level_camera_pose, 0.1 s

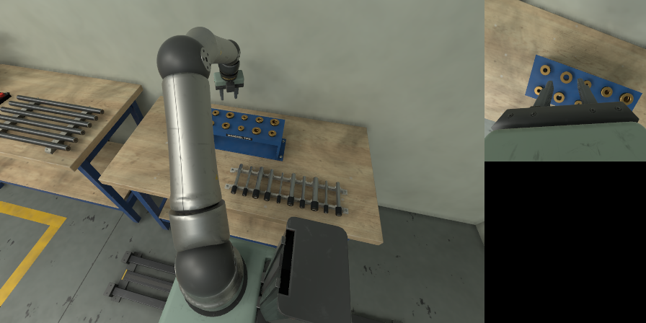R -57 582 785, -6 97 25, 98 1 19, 48. Base. Camera 827, 0 80 60, 100 0 0
R486646446494597525598501519048 B500500500

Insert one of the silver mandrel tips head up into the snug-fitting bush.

B500500499
